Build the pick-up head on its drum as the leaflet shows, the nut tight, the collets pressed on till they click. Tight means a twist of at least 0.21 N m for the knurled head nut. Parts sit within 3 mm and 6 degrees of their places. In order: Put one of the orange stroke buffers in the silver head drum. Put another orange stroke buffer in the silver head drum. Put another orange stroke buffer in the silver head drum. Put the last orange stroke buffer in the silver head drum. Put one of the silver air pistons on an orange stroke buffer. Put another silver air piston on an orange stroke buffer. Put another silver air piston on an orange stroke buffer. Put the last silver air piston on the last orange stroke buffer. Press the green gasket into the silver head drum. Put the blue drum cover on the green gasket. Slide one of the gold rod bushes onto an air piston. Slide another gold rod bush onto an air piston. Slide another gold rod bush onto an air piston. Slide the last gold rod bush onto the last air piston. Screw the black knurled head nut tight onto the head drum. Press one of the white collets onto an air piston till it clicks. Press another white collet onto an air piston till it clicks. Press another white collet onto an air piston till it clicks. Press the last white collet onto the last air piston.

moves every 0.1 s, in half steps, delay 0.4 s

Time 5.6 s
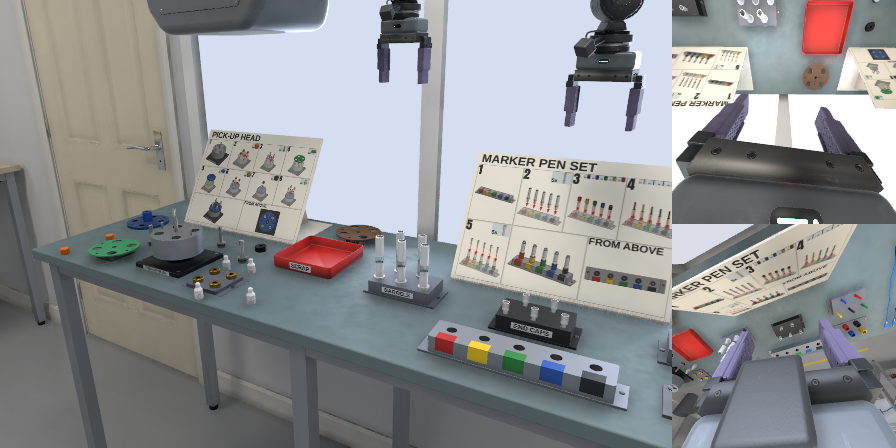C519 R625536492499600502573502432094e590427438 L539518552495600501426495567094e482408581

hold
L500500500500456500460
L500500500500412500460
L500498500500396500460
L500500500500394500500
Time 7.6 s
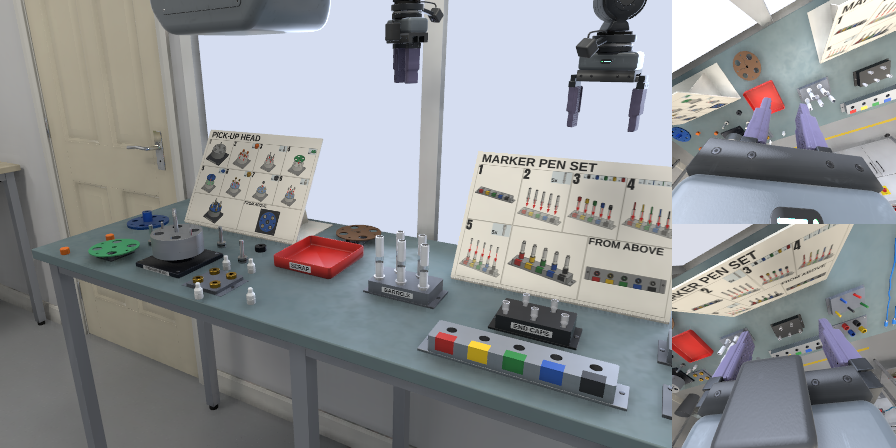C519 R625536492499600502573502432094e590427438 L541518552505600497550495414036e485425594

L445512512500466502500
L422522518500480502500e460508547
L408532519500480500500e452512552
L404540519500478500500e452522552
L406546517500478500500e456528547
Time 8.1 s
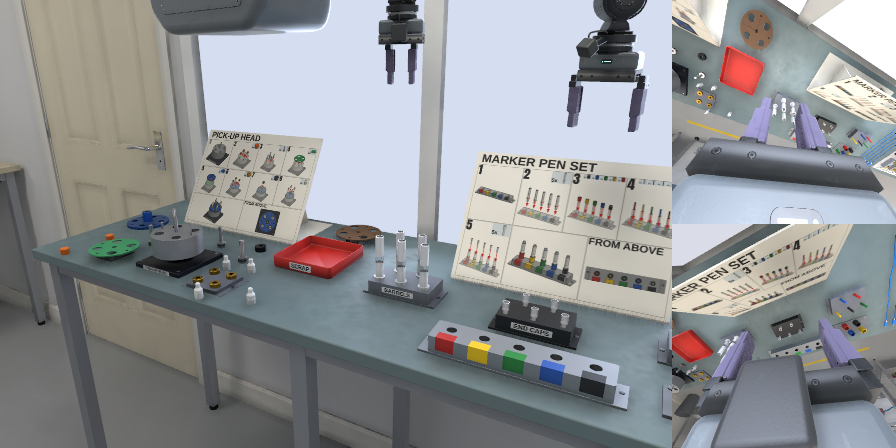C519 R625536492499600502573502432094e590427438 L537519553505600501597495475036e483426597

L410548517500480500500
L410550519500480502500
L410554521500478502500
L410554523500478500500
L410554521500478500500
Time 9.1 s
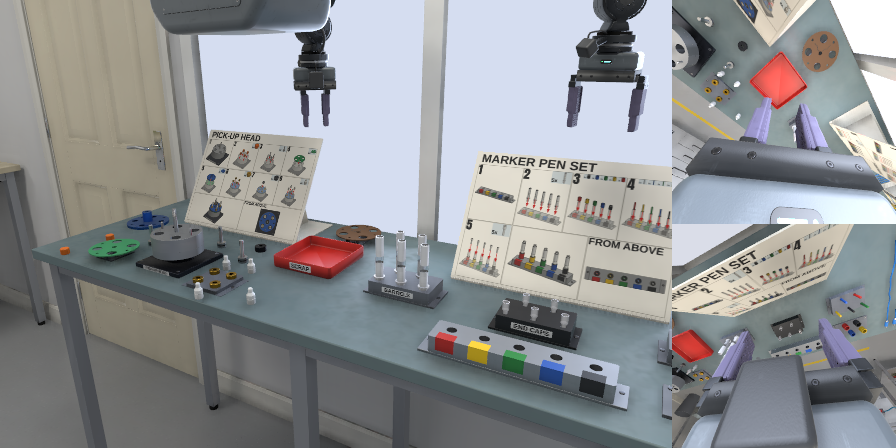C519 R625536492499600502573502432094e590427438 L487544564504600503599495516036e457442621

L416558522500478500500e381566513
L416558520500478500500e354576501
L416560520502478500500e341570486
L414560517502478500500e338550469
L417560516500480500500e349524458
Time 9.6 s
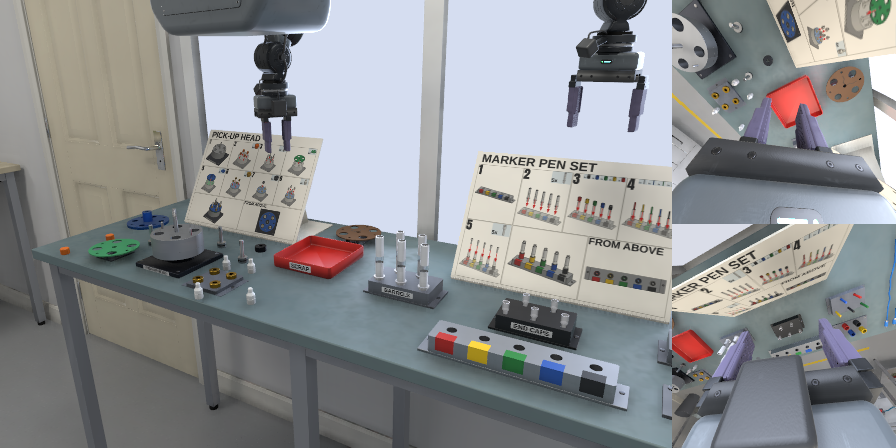C519 R625536492499600502573502432094e590427438 L463560569503600503593496537036e436457628

L417562516500478500500e364506449
L416564518500478498500e380490447
L416562518500478498500e406482451
L418562520500478498500e429484456
L422562520500478498500e448488466
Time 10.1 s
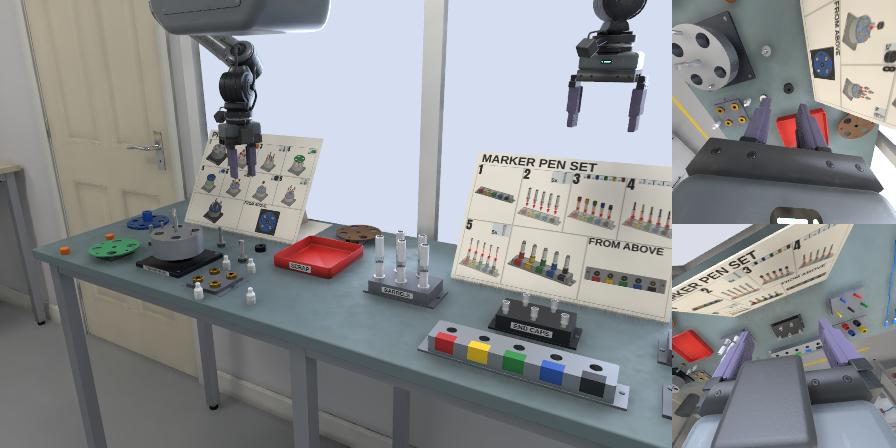C519 R625536492499600502573502432094e590427438 L439576574502600504583496555036e395473622

L420564520500478500500e468498475
L420564520500478500500e479504482
L422562520500480498500e487508487
L424560518500480498500
L435552513500482500500
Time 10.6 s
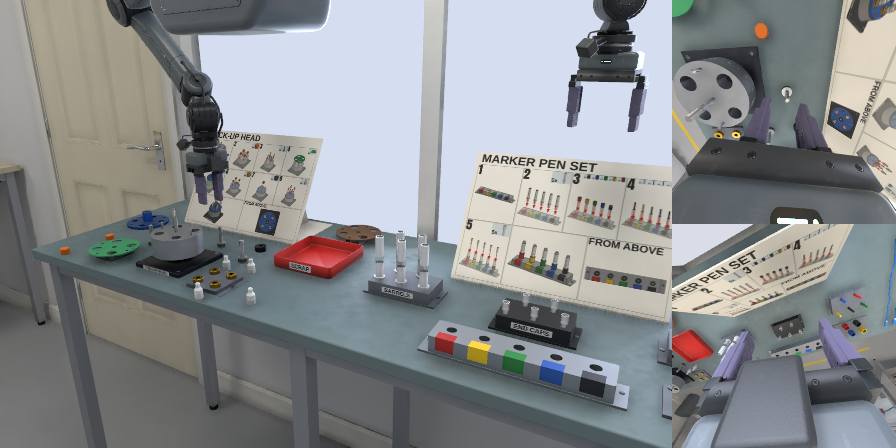C519 R625536492499600502573502432094e590427438 L416594579501600505570496572036e371470610

L451542508500486500500
L469532508502490500500
L482522505
L494512502500498500500
hold
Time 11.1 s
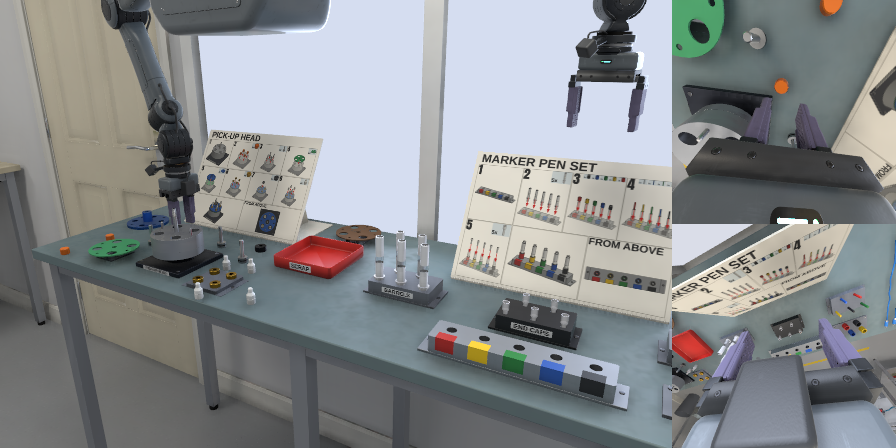C519 R625536492499600502573502432094e590427438 L396610584500600505555496583036e369473607

L500500500
hold
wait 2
L502520498
L502536496
L504534496500500498500
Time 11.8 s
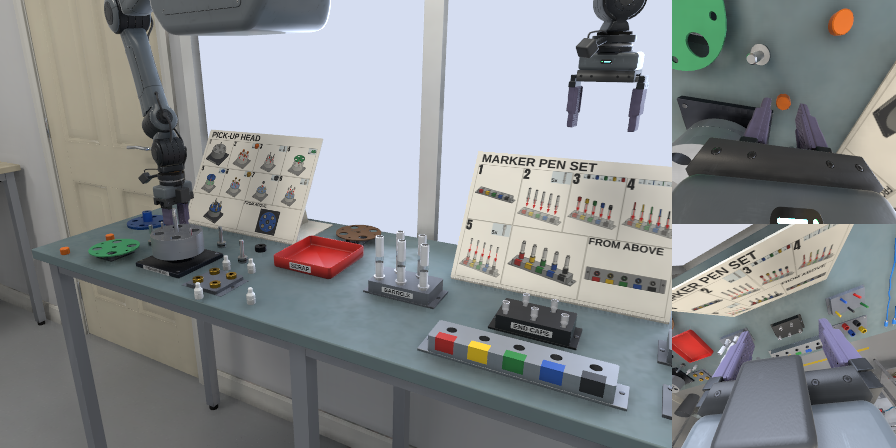C519 R625536492499600502573502432094e590427438 L392614584500600505552495585036e370476607

L500522500
L498512500
hold
hold
hold
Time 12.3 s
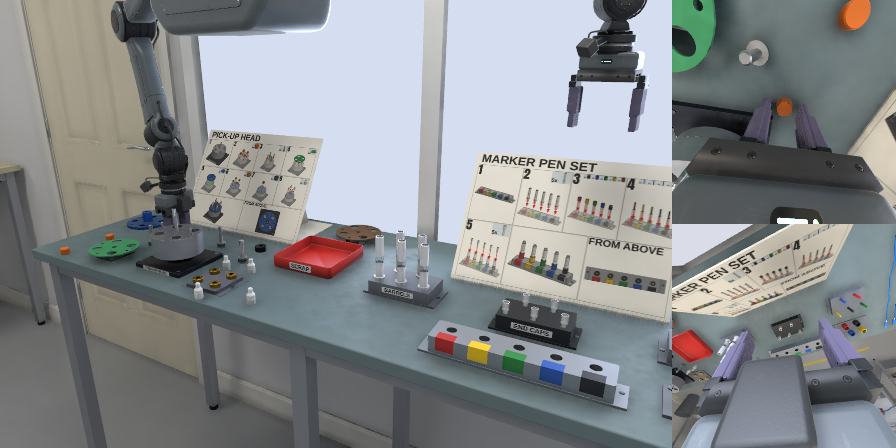C519 R625536492499600502573502432094e590427438 L392620584501600505552495585036e373481608

hold
L500500500500500500464
hold
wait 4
L500494500
L500472502
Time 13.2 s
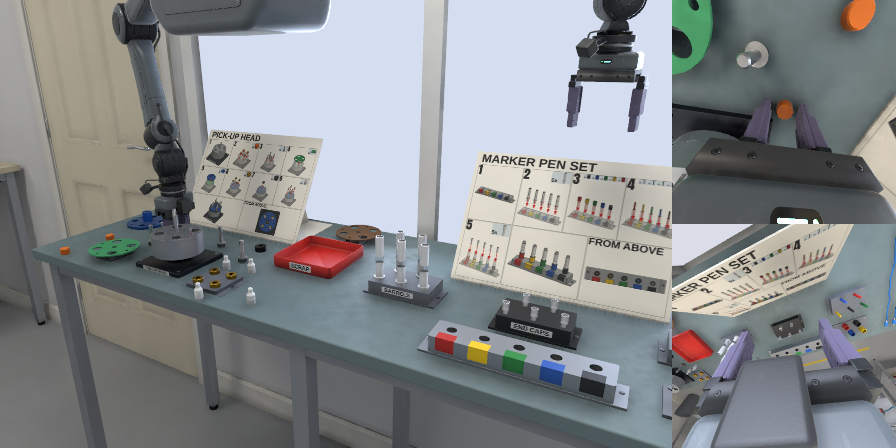C519 R625536492499600502573502432094e590427438 L392621584501600505552495585031e374482608

L500446502500498500500
L503424490500496500500
L508416473500494500500
L518424451498492500500
L525440434498492500500
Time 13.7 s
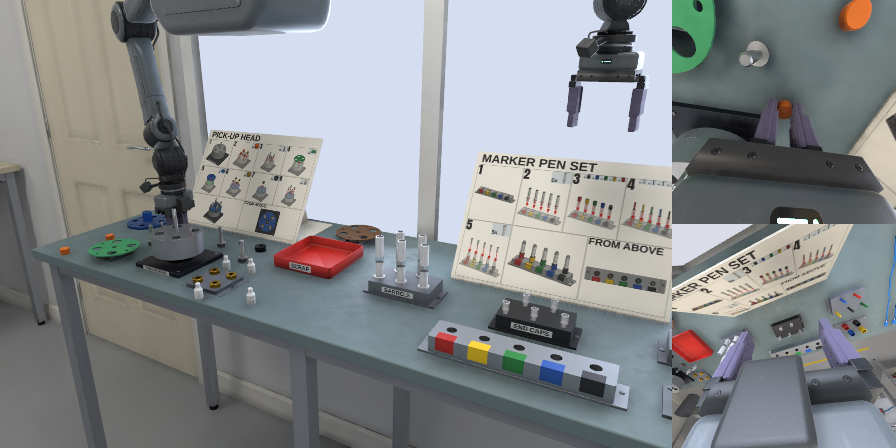C519 R625536492499600502573502432094e590427438 L392619584501600505552495585021e372480608

L526464426500492500500
L522486429500492500500
L516504449
L510514473500498500500
L503514490
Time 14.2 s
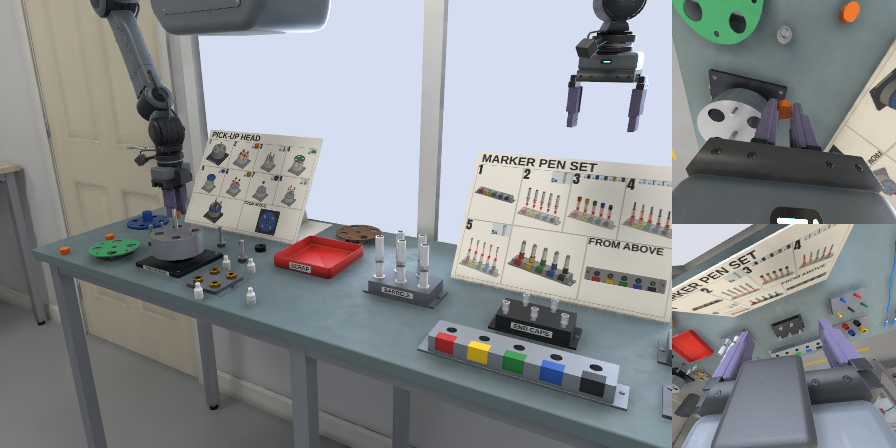C519 R625536492499600502573502432094e590427438 L396599574500600505547496588021e363466604

L502508498
L500504500
hold
hold
hold
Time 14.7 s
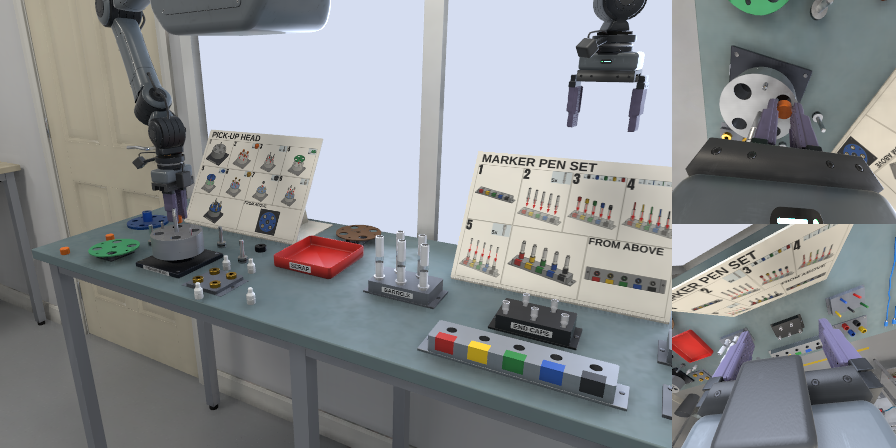C519 R625536492499600502573502432094e590427438 L399599563500600505544496590021e366473605

L498504500
L494508500
L496510498
L498512498
L500510500
L502508500
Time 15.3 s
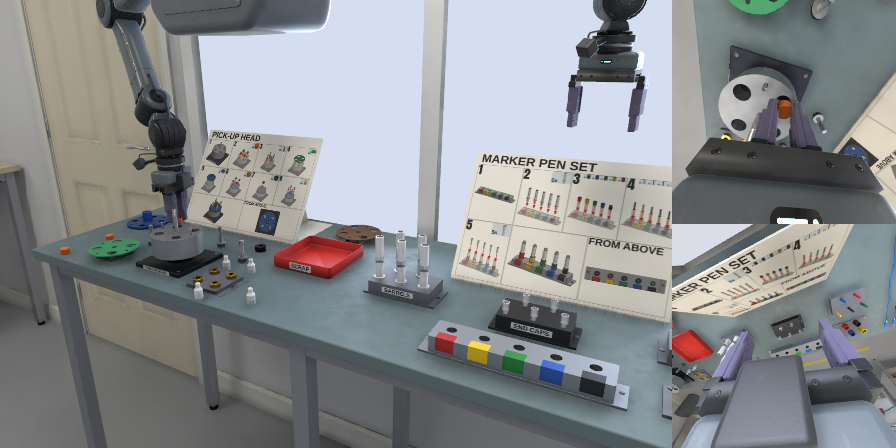C519 R625536492499600502573502432094e590427438 L399600563500600505544496590021e366474605

hold
hold
hold
L500500500500498500515
hold
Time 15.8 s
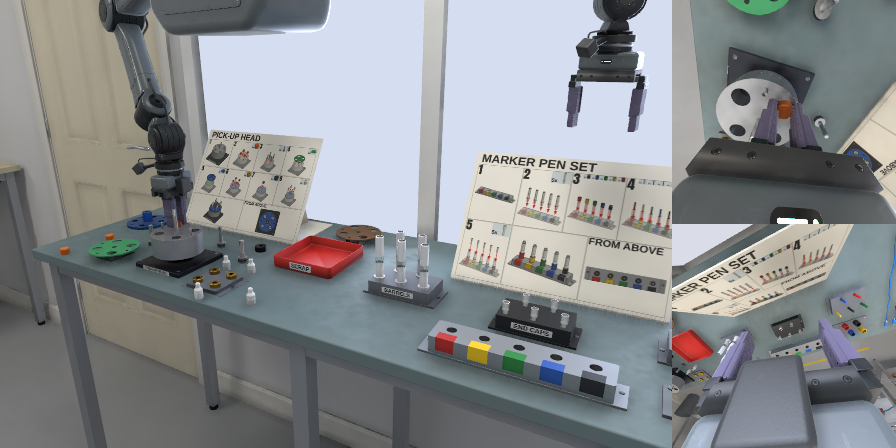C519 R625536492499600502573502432094e590427438 L399603563500600505544496590021e368476605

L500500500500500500500
hold
hold
hold
L500496500
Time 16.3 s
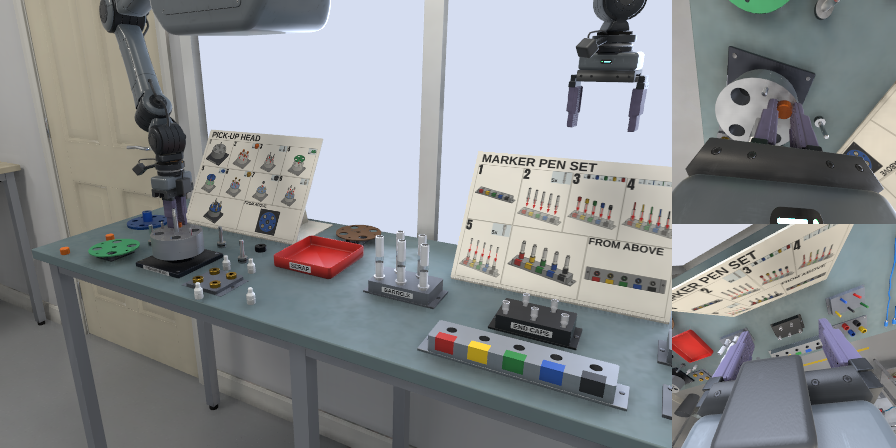C519 R625536492499600502573502432094e590427438 L399603562500600505543496590021e368476605

L500474500
L498452502
L495450508
L491464517
L479492542500504500500
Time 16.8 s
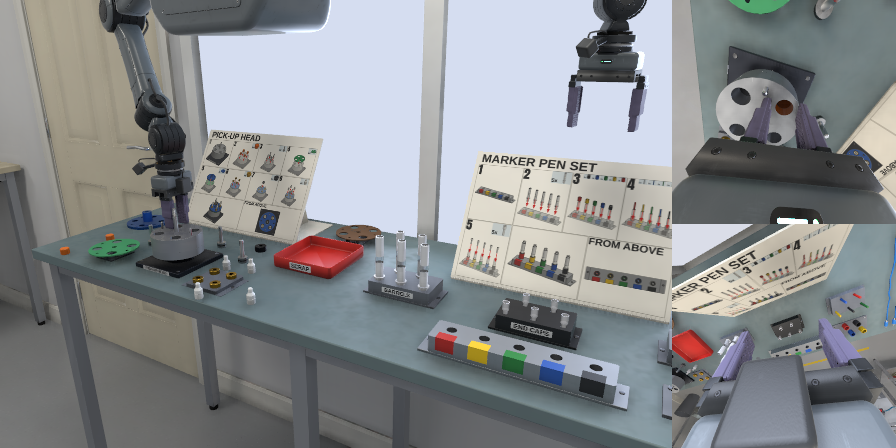C519 R625536492499600502573502432094e590427438 L399602562500600505543496590036e367476605

L467518568500506500500
L459534583500504500500
L459542589500504500500
L457546591500506500500
L457546589500506500500
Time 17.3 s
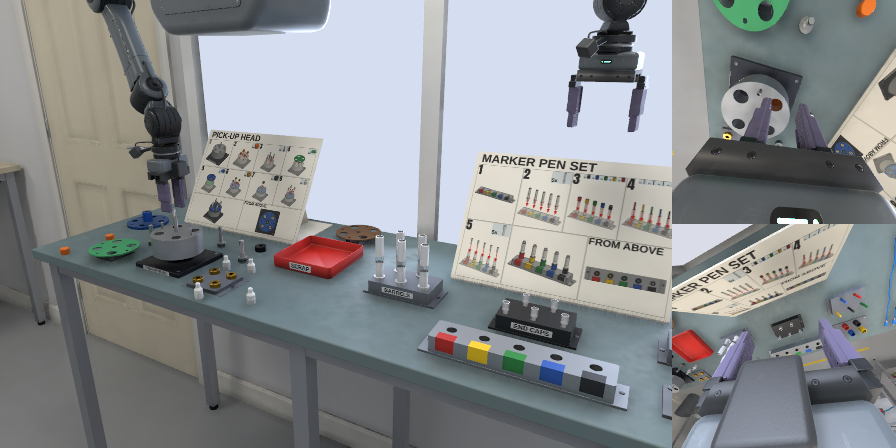C519 R625536492499600502573502432094e590427438 L395594569500600505545496589036e362464603

L457546585500506500500
L460548579
L465544567500504500500
L472536552
L481528533
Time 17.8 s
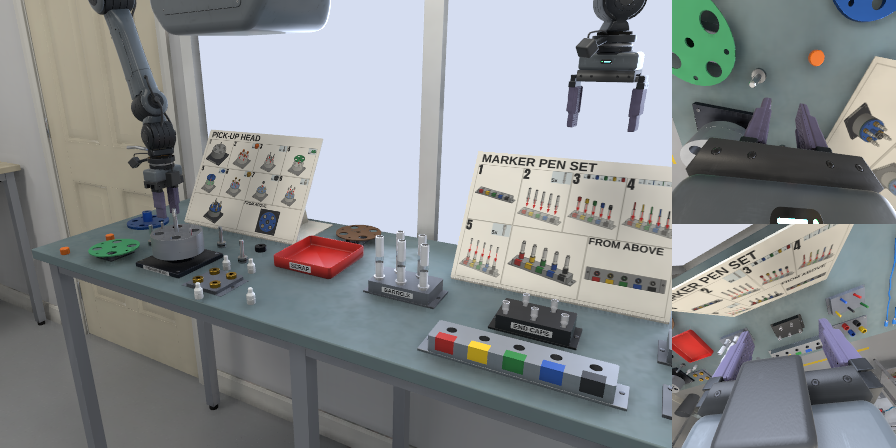C519 R625536492499600502573502432094e590427438 L383606594500600505549495587036e362464604

L491522517502502500500
L498512506
hold
hold
L500500500
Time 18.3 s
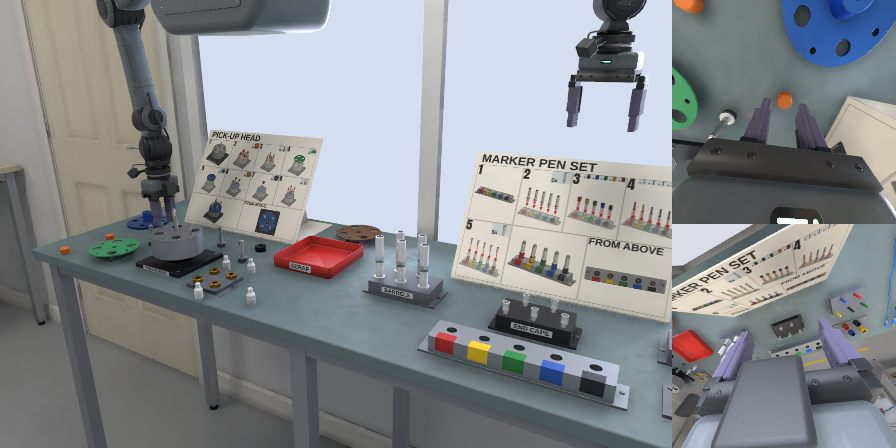C519 R625536492499600502573502432094e590427438 L376616608501600505551495586036e367472606

hold
L498506500
L496514500498500502500
L498518500
L500516500500500500500
L500512498
hold
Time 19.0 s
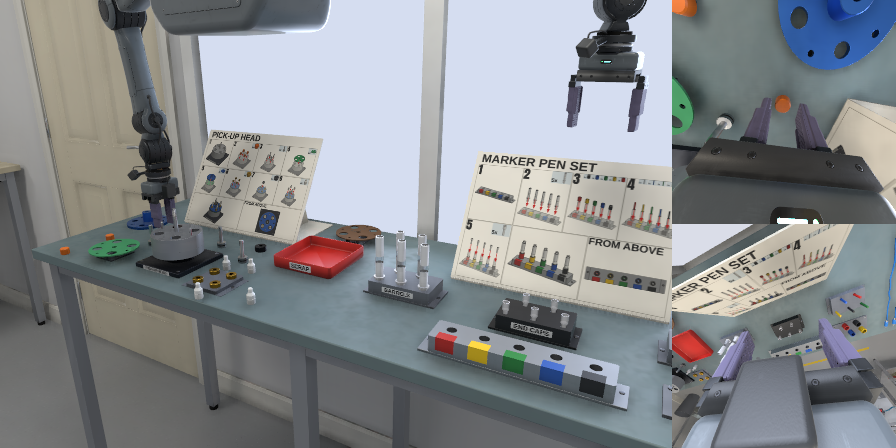C519 R625536492499600502573502432094e590427438 L375618608501600505552495585036e368473606

hold
hold
L500500500500500500464
hold
hold
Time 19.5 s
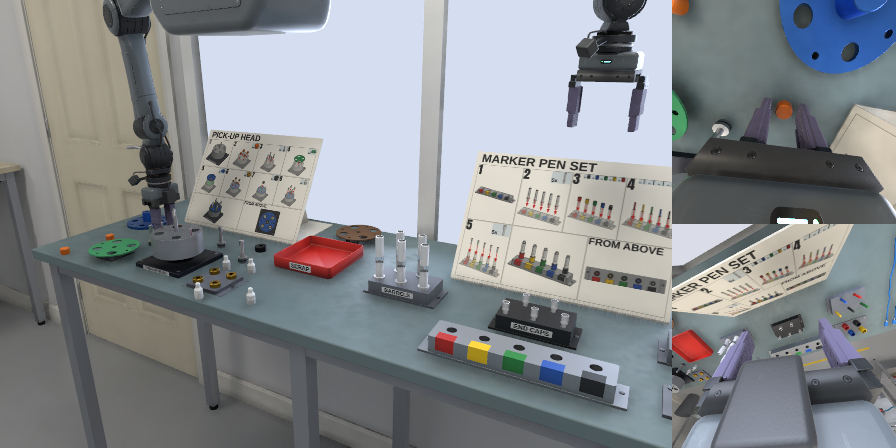C519 R625536492499600502573502432094e590427438 L375621608500600505552496585036e369477606

hold
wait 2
L500486498
L501460492
L504438478500502500500
L511430457500504500500
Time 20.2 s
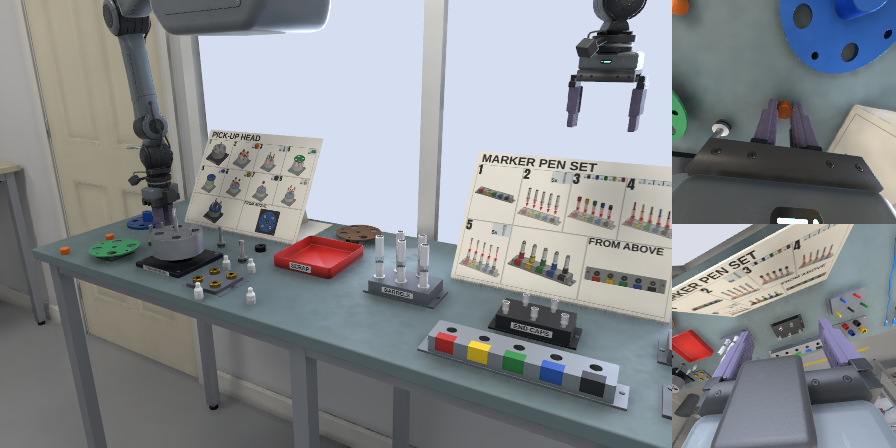C519 R625536492499600502573502432094e590427438 L375621608500600505552496585021e369477607

L517432435500504500500
L520438423500504500500
L523446414500504498500
L527454410500504498500
L527462406500504500500
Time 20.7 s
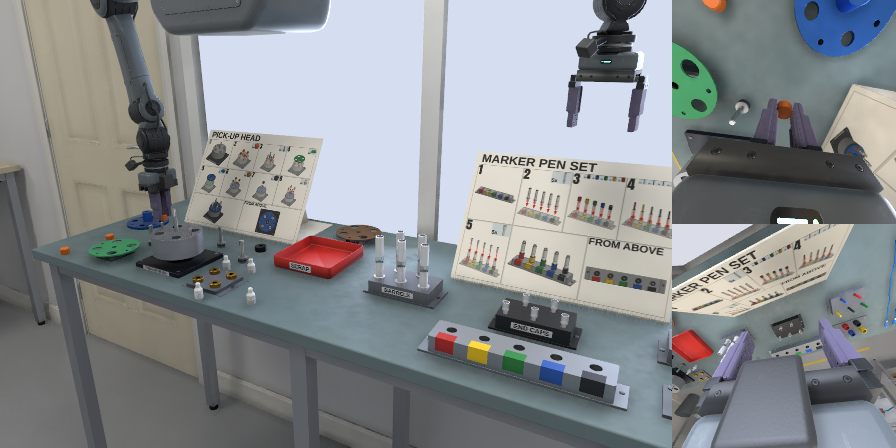C519 R625536492499600502573502432094e590427438 L377607601500600505554496584021e363466604

L525470406500504500500
L526478404500504500500
L528488400498504500500
L527502406498504500500
L522522419500504500500
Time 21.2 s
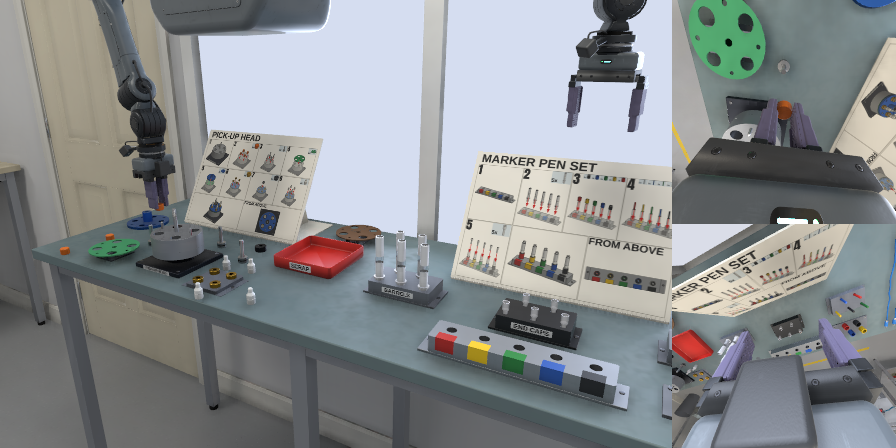C519 R625536492499600502573502432094e590427438 L384594577500600505557495582021e359457600

L516532443
L508532471
L501524492
L498514498
L500506500
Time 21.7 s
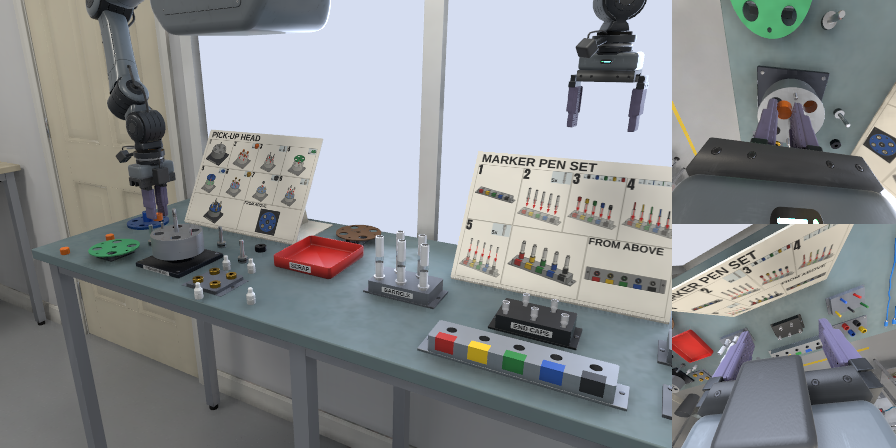C519 R625536492499600502573502432094e590427438 L391595553500600505560496580021e362470602

L500502502
hold
L500500500
hold
hold
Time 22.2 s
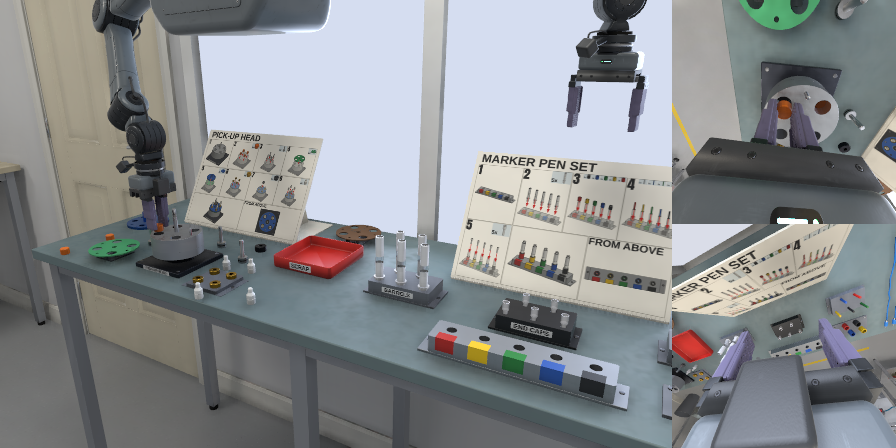C519 R625536492499600502573502432094e590427438 L391600550500600505560496580021e364478602

L500504498500502498500
L498506498
L498510498
L500512498
L500512500
L500508502
hold
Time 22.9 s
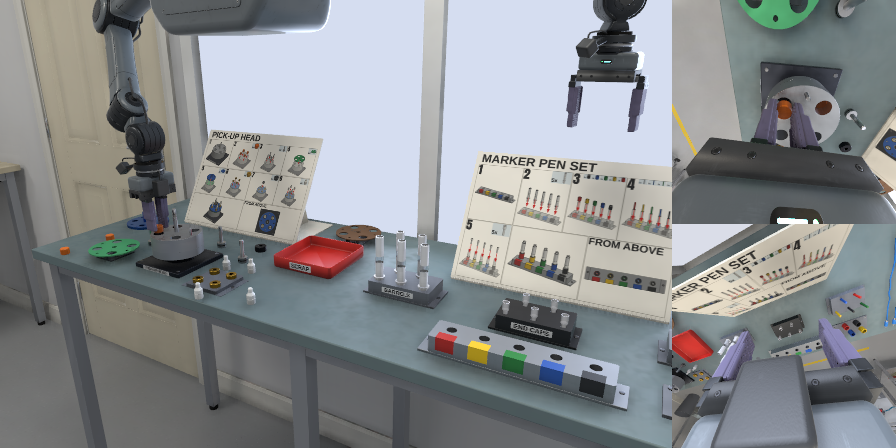C519 R625536492499600502573502432094e590427438 L391600550501600505561495579021e365479601

hold
hold
L500500500500500500515
hold
hold
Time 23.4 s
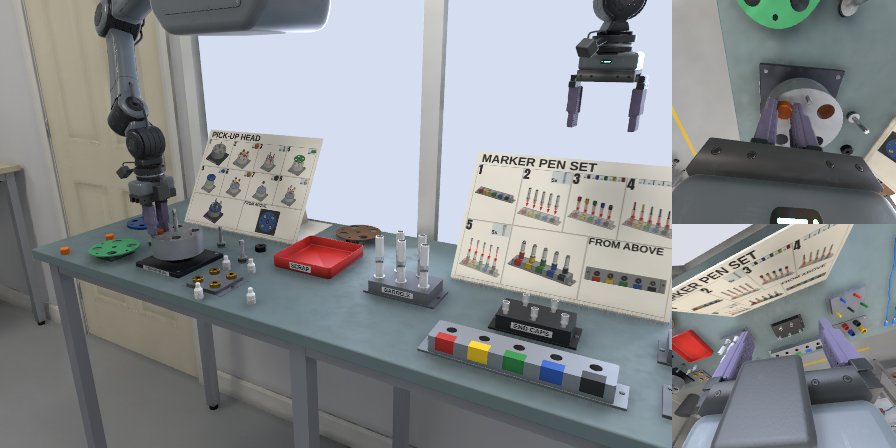C519 R625536492499600502573502432094e590427438 L391603550501600505560495579021e365481601

hold
hold
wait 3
L500484500
L500454500
L489434509
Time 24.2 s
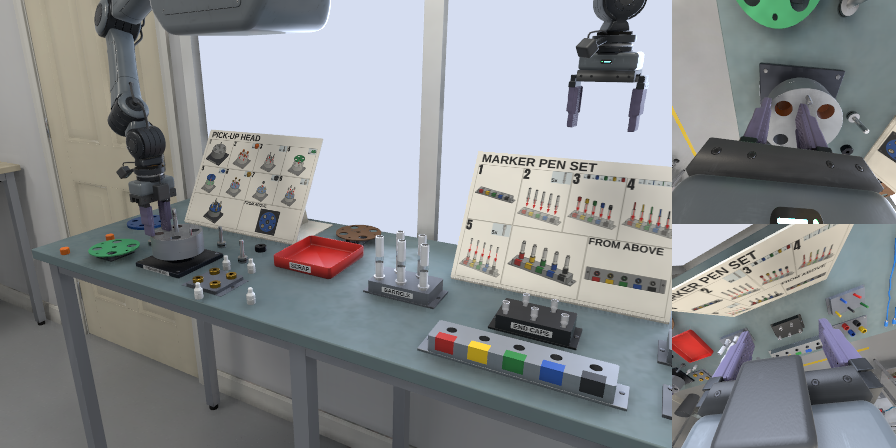C519 R625536492499600502573502432094e590427438 L391603550501600505560495579036e365481601

L472428524
L453446542
L433478561
L424508570
L420526570
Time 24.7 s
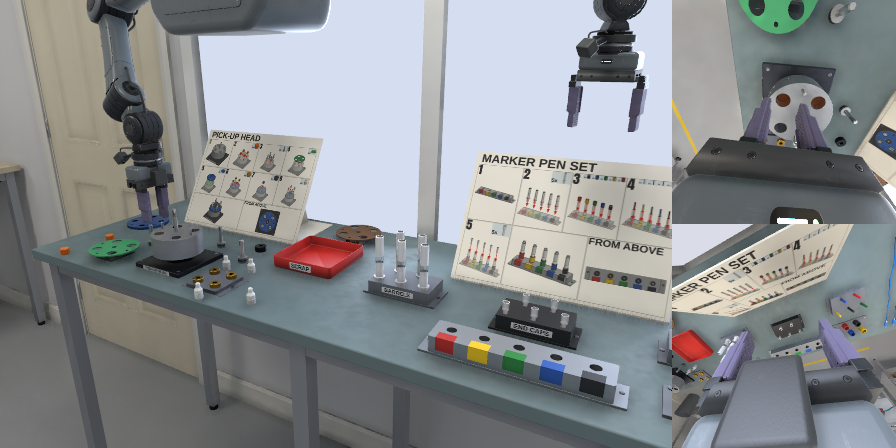C519 R625536492499600502573502432094e590427438 L390592552501600505561495579036e362473601

L422536570
L424542568
L427550567
L429556565
L433558563
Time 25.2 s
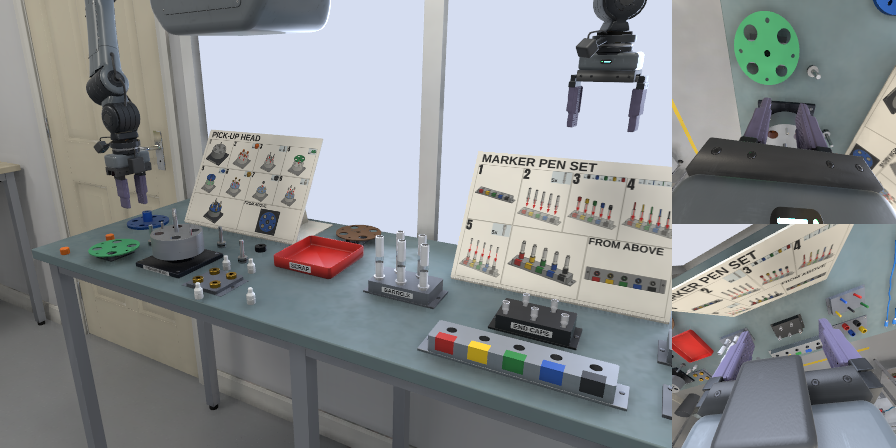C519 R625536492499600502573502432094e590427438 L370591569501600505561495579036e358454599

L437558563
L443554556
L452546544
L466538529
L479528514
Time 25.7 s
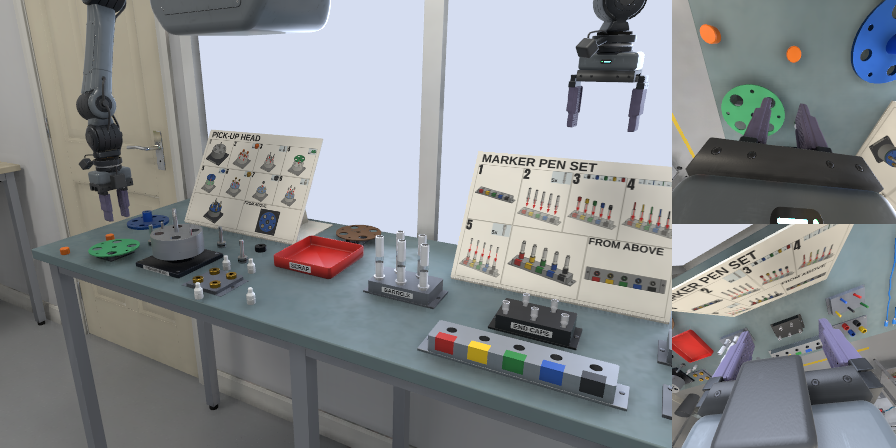C519 R625536492499600502573502432094e590427438 L351606587502600505560495580036e359462601

L491518507
hold
hold
hold
hold
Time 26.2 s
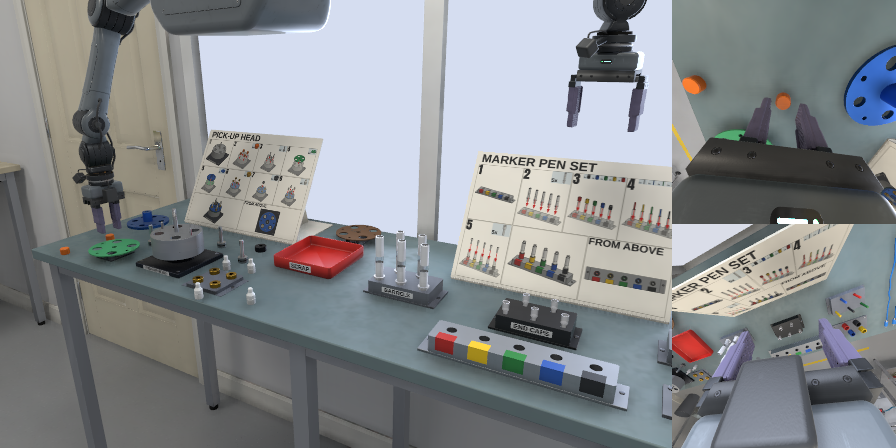C519 R625536492499600502573502432094e590427438 L341617595502600505560495579036e363475601

L498512498500500502500
L498522496
L500522496
L498514500e510520501
L498508502
hold
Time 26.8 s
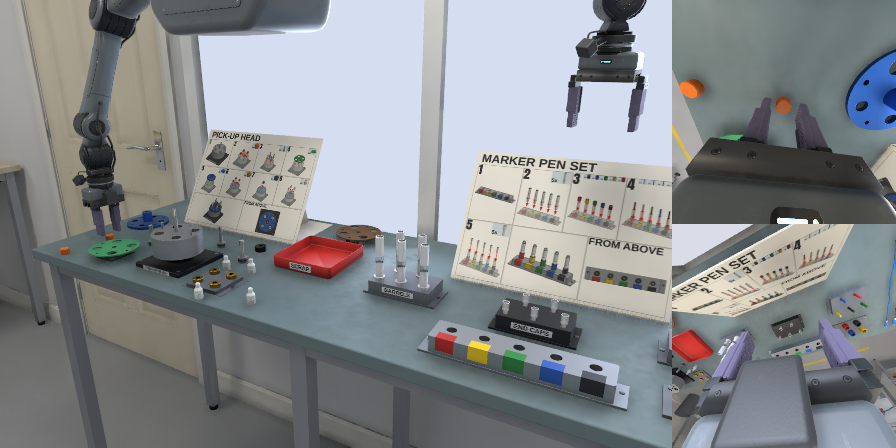C519 R625536492499600502573502432094e590427438 L340619595501600505560496580036e363477601

hold
hold
L500500500502500500464
hold
hold
hold
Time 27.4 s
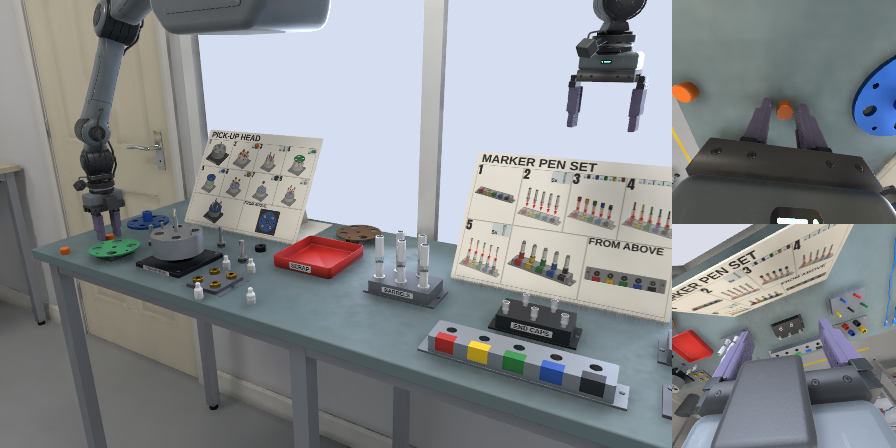C519 R625536492499600502573502432094e590427438 L340621595501600505561496580036e365481600

hold
hold
L500496500
L500474498
L506448494
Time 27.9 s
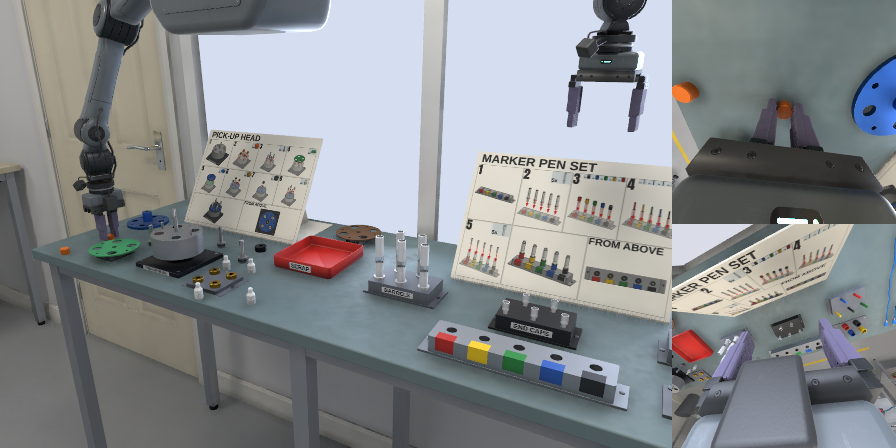C519 R625536492499600502573502432094e590427438 L340621595501600506561495579022e365481600

L529436484
L557436468
L578442456
L584448450
L588454449
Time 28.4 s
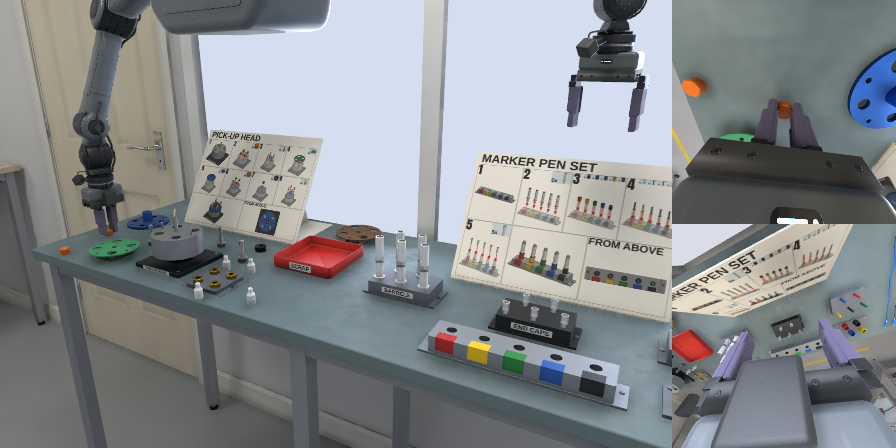C519 R625536492499600502573502432094e590427438 L341616595500600506561495579021e363475601

L590458449
L590462451
L590464451
L592464451
L592466451
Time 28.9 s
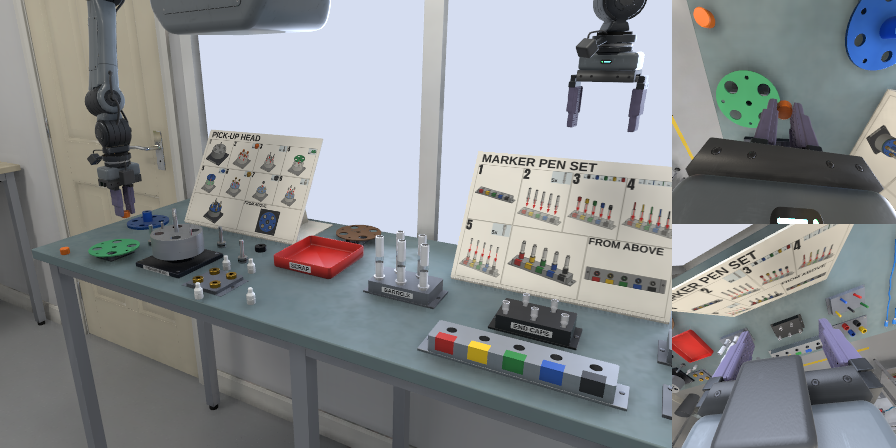C519 R625536492499600502573502432094e590427438 L361600583500600506561495579021e359457600

L592470451
L590472447498500500500
L590478447
L586488449
L567504459
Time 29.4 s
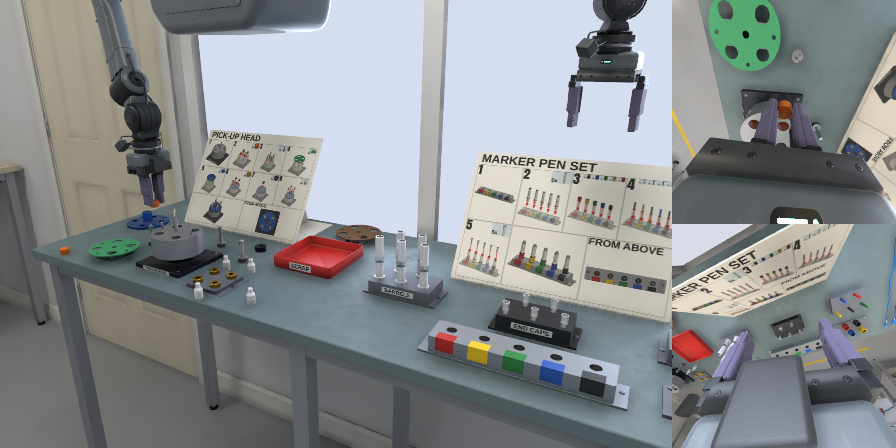C519 R625536492499600502573502432094e590427438 L386590570500600506561495579021e359456600

L546522472e533566513
L521550486
L506568496
L498560498
L500540502
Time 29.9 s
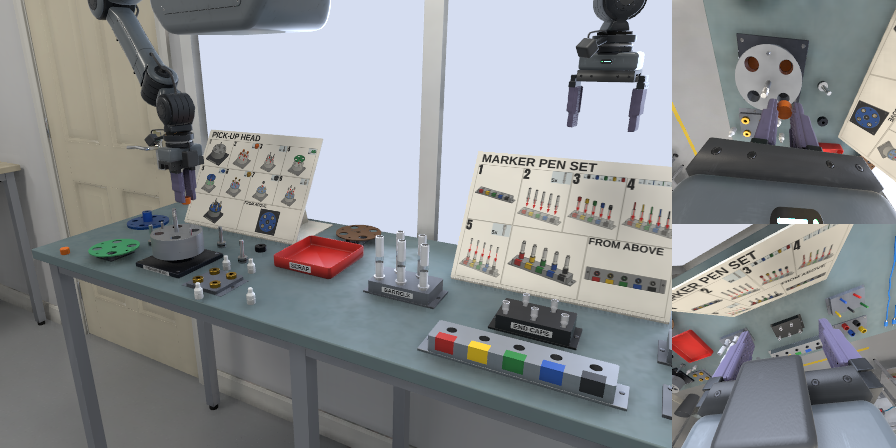C519 R625536492499600502573502432094e590427438 L409585556500600505561496580021e363470603

L500520502
L498508500
hold
hold
hold
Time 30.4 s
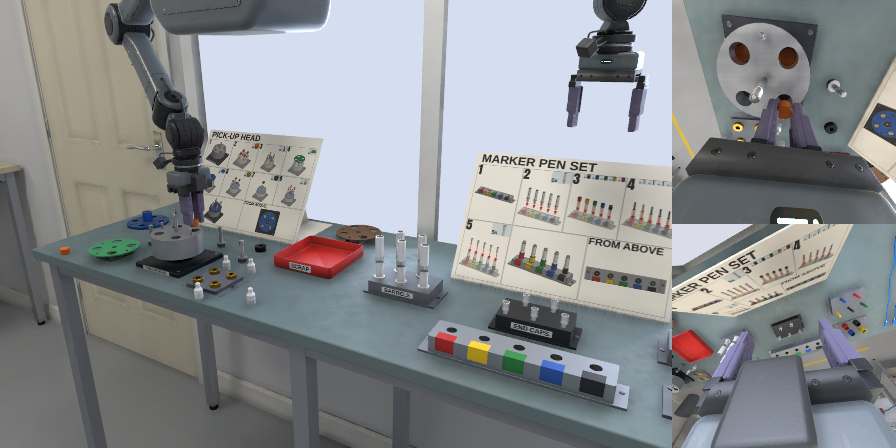C519 R625536492499600502573502432094e590427438 L412599555500600505561496580021e370483605

L498502502
L496506502500500498500
L498510502
L500512500
L504510500
L502508500
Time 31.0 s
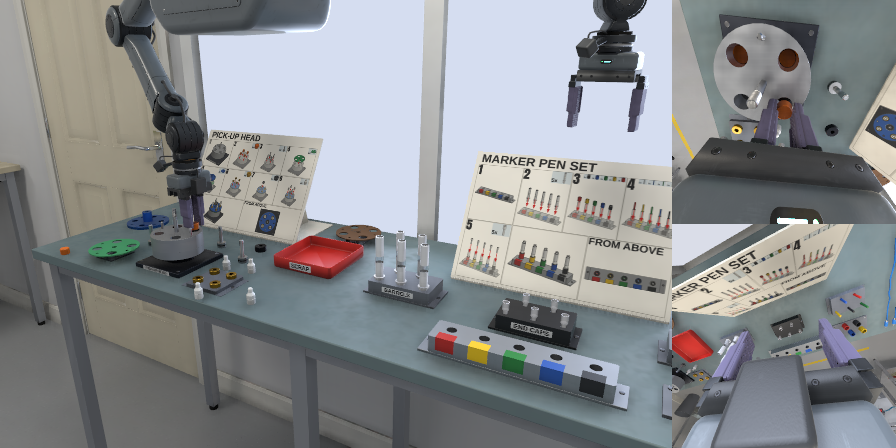C519 R625536492499600502573502432094e590427438 L412601555501600505561496579021e371484604

L500504500
hold
hold
L500500498500500500515
hold
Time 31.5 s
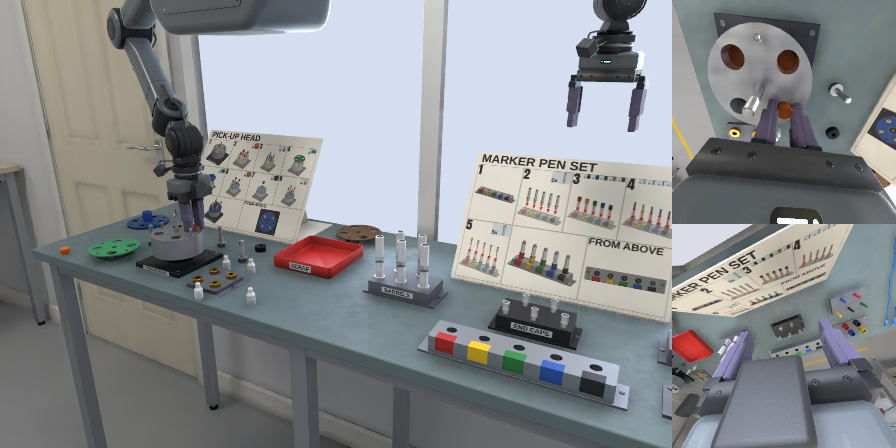C519 R625536492499600502573502432094e590427438 L412603555501600505561495579021e371485604

hold
hold
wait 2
L500496500
L500472500
L500444502
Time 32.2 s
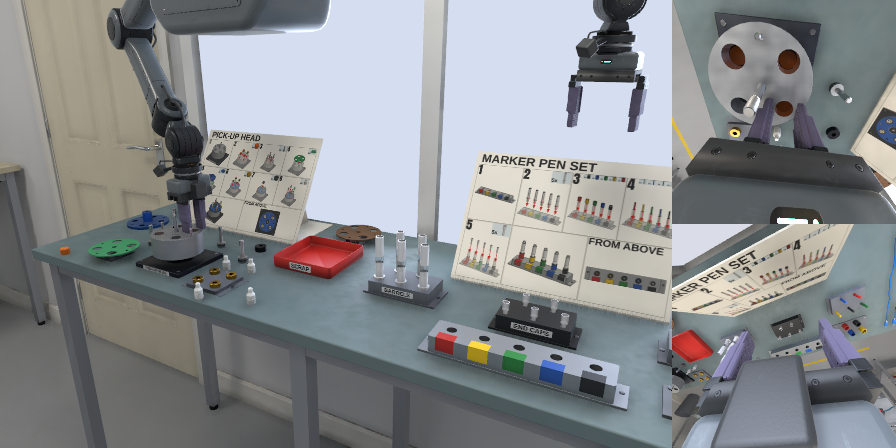C519 R625536492499600502573502432094e590427438 L412603555501600505560495579036e371486604

L500420504
L498410504
L484414503500498500500
L461428507
L431456513500498500500
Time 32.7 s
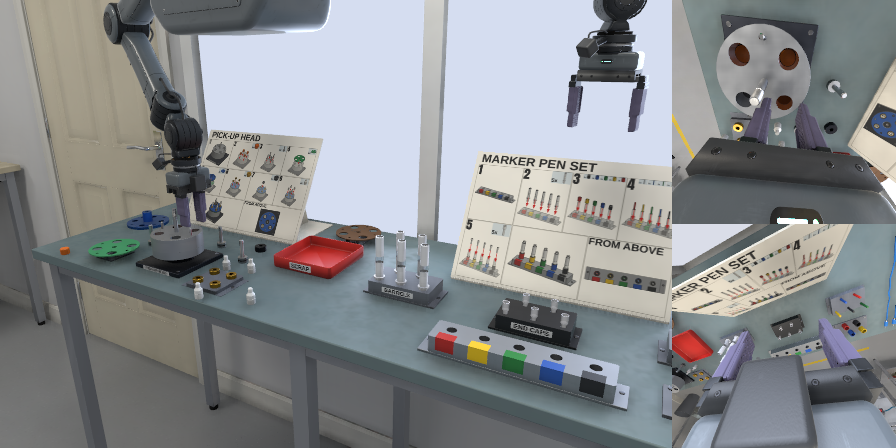C519 R625536492499600502573502432094e590427438 L412597555501600505560495579036e369481604

L410484517500496500500
L402506518
L406518517500498500500
L408530517500498500500
L408538517500496500500
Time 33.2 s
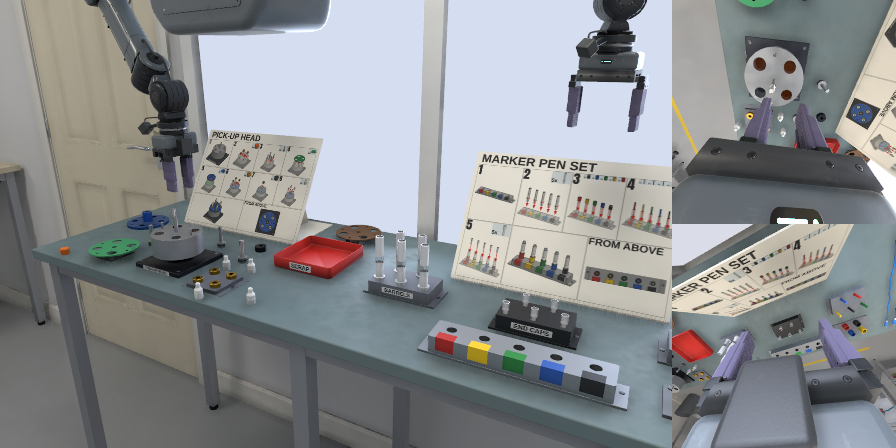C519 R625536492499600502573502432094e590427438 L403577556501600505559496580036e359458601

L409540515
L409542513500498500500
L409546515500498500500
L409546515
L413550515502496502500
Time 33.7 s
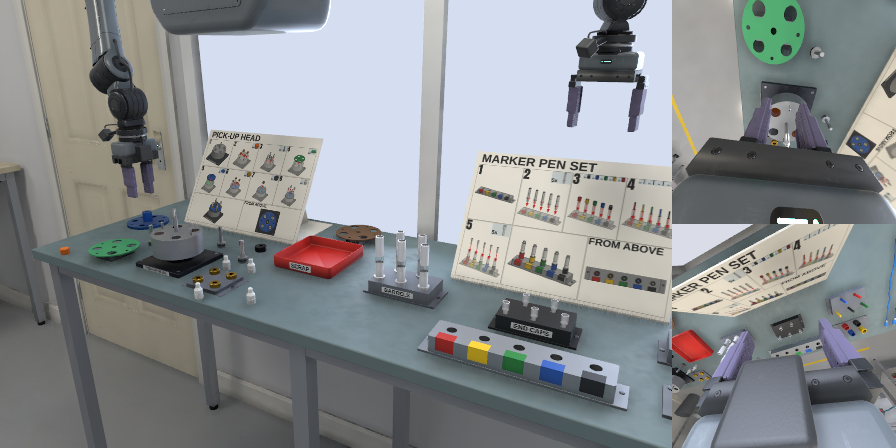C519 R625536492499600502573502432094e590427438 L377583561501600505557495582036e357450599

L413554515
L414554517500498500500
L415552515500498500500
L417554512500496500500
L423552510
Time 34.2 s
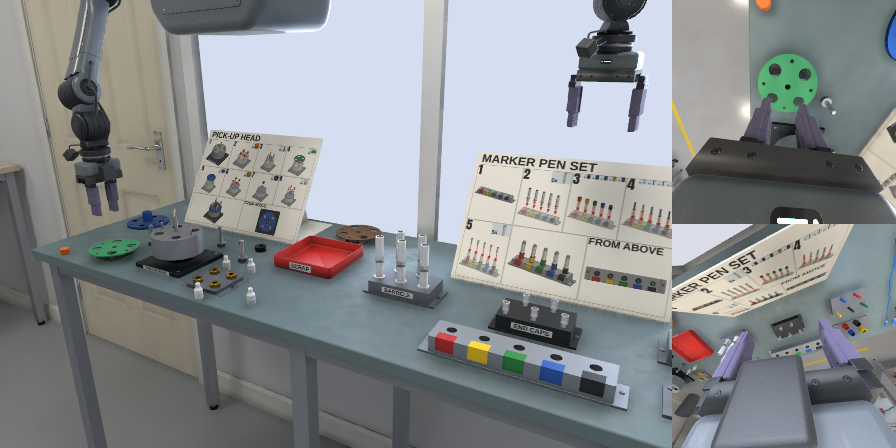C519 R625536492499600502573502432094e590427438 L352596565500600505555495583036e358460600

L435544511500498502500
L449536512
L469528508
L486520503
L494510504
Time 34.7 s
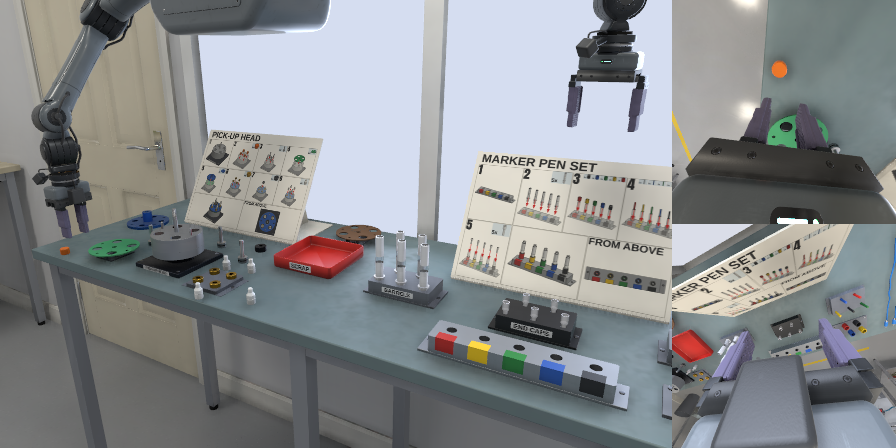C519 R625536492499600502573502432094e590427438 L329611569501600505553495585036e360479596

hold
hold
hold
L498508502
L494518502502498500500
